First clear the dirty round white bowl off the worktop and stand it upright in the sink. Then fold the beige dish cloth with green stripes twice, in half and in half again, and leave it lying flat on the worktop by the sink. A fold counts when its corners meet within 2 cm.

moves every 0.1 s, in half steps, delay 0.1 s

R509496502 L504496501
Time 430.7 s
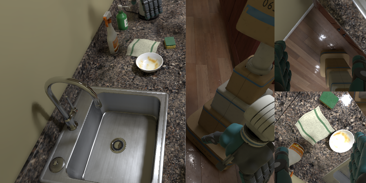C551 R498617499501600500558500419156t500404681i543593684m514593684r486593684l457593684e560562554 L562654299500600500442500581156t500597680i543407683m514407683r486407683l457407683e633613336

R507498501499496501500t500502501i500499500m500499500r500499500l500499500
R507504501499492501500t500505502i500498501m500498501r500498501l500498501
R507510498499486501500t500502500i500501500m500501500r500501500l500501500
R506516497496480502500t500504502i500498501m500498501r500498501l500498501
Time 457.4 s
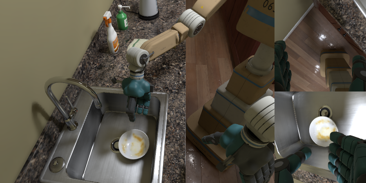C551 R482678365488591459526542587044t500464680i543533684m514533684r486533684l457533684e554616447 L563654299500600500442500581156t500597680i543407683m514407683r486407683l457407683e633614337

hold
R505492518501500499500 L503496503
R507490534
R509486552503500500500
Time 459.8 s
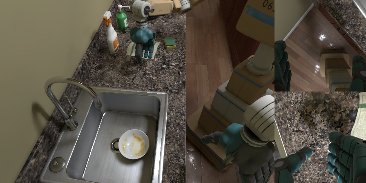C551 R492672460495599484529516594040t500465680i543531684m514531684r486531684l457531684e559627520 L563654299500600500442500581156t500597680i543407683m514407683r486407683l457407683e633614336

R513498589508500497500
R512496590508500497500t500501500
R512496593508500497500
R512500593507502498500
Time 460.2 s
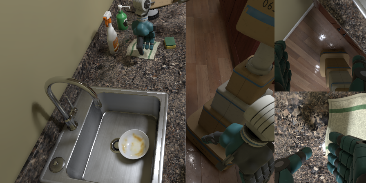C551 R495672480497599490529510595039t500466680i543531684m514531684r486531684l457531684e562619535 L563654299500600500442500581156t500597680i543407683m514407683r486407683l457407683e633614336

R512504593507502498500
R514506591507500498500t500503500i500499500m500499500r500499500l500499500
R513508589506500497500t500500501i500499500m500499500r500499500l500499500
R515514587504500498500t500501500
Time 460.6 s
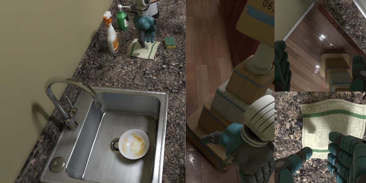C551 R497674500499600495530505595038t500467680i543530683m514530683r486530683l457530683e566608549 L563654299500600500442500581156t500597680i543407683m514407683r486407683l457407683e633614336

R515518584506500500500
R513520577506500500500
R510516566504500498500
R506512549504500498500
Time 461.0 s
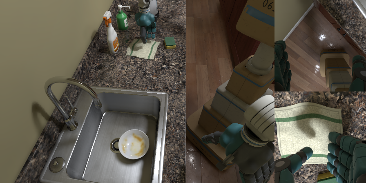C551 R499679517500600498530502595037t500467680i543530683m514530683r486530683l457530683e571599558 L563654299500600500442500581156t500597680i543407683m514407683r486407683l457407683e633614336

R503508532
R504502517
hold
R504494498501500501500
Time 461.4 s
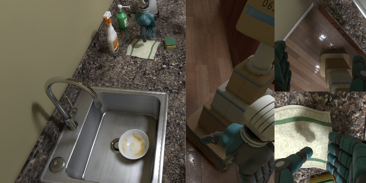C551 R499681524501600500530500595037t500467680i543530683m514530683r486530683l457530683e573597559 L563654299500600500442500581156t500597680i543407683m514407683r486407683l457407683e633614336

hold
hold
R503500500
R503504500
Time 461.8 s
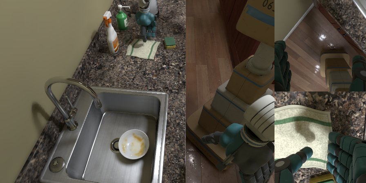C551 R499681523500600500530500595037t500467680i543530683m514530683r486530683l457530683e573598559 L563654299500600500442500581156t500597680i543407683m514407683r486407683l457407683e633614336

R504506501
R504506501
R504506501
R504506501
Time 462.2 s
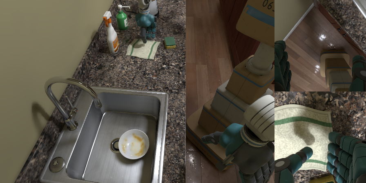C551 R499683523500600500530500595037t500467680i543530683m514530683r486530683l457530683e573600559 L563654299500600500442500581156t500597680i543407683m514407683r486407683l457407683e633614336

R503506503
R503506503
R501506501
R500506500
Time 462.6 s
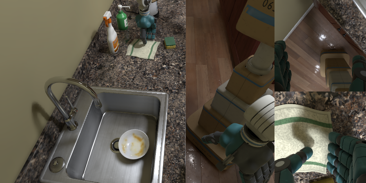C551 R499686524500600500530500595037t500467680i543530683m514530683r486530683l457530683e574602558 L563654299500600500442500581156t500597680i543407683m514407683r486407683l457407683e633614336

R501506499
R503506500500500503500
R503504500
R503504500
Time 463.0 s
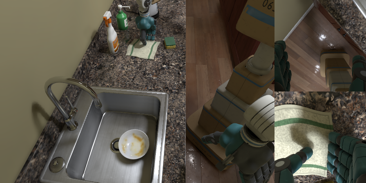C551 R499688524500600500530500595037t500467680i543530683m514530683r486530683l457530683e574604557 L563654299500600500442500581156t500597680i543407683m514407683r486407683l457407683e633614336

R504506501
R503496500i500499500m500499500r500499500
R504496501
hold
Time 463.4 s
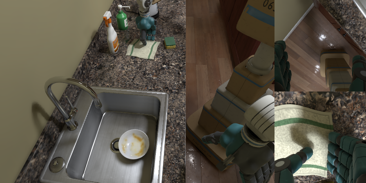C551 R499688524499600500530500595036t500468680i543530683m514530683r486530683l457530683e574604557 L563654299500600500442500581156t500597680i543407683m514407683r486407683l457407683e632614336

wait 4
R504498501
R504500501t500499501
hold
R504500501
R504502501
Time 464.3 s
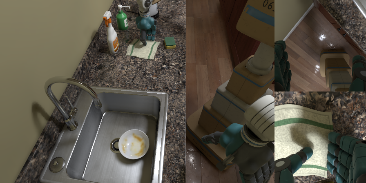C551 R499688524499600500530500595036t500467681i543529683m514529683r486529683l457529683e574604557 L563654299500600500442500581156t500597680i543407683m514407683r486407683l457407683e633614336

Rt500501500i500498500m500498500r500498500l500498500
Rt500503499i500499500m500499500r500499500l500499500
Rt500506499i500498500m500498500r500498500l500498500
Rt500507498i500498499m500498499r500498499l500498499
Rt500507498
Rt500508498i500496499m500496499r500496499l500496499
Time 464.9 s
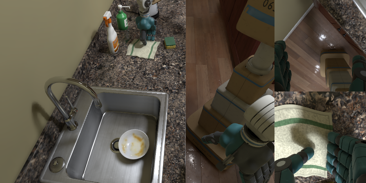C551 R499688524499600500530500595030t500472679i543527683m514527683r486527683l457527683e574604557 L563654299500600500442500581156t500597680i543407683m514407683r486407683l457407683e632614336

Rt500508498
Rt500510497i500495499m500495499r500495499l500495499
R504500498t500510497i500495499m500495499r500495499l500495499
Ri500495499m500495499r500495499l500495499
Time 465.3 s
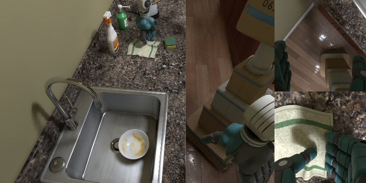C551 R499689524499600500530500595018t500480677i543523682m514523682r486523682l457523682e574605557 L563654299500600500442500581156t500597680i543407683m514407683r486407683l457407683e632614336

R503500500
Rt500502500i500498500m500498500r500498500l500498500
R503500500t500499501i500499501m500499501r500499501l500499501
R504502498t500497502i500500501m500500501r500500501l500500501
Rt500496502i500501501m500501501r500501501l500501501
Rt500495503i500501501m500501501r500501501l500501501
